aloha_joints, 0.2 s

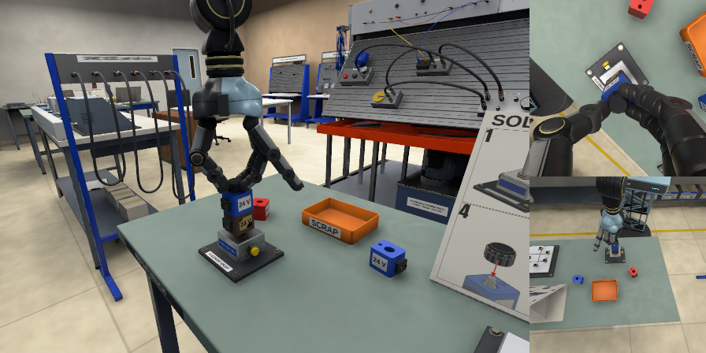R joints -2 28 -4 106 2 46 18, 695 -10 962, 0 -1 -100, 94 -35 0, 18, tips 0 -22 175, 30 9 177, 0 20 177, -30 108 170. Torso joints 471. Camera 574 -483 1135, 34 88 -33, 93 -37 -4
[-0.040, 0.494, -0.065, 1.851, 0.033, 0.797, 0.320, 0.12, 0.000, -0.022, 0.175, 0.030, 0.009, 0.177, 0.000, 0.020, 0.177, -0.030, 0.108, 0.170, 0.471]

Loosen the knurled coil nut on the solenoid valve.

[0.001, 0.495, -0.016, 1.844, 0.013, 0.800, 0.153, 0.02, 0.000, 0.006, 0.161, 0.030, -0.010, 0.168, 0.000, -0.005, 0.166, -0.030, 0.108, 0.170, 0.471]
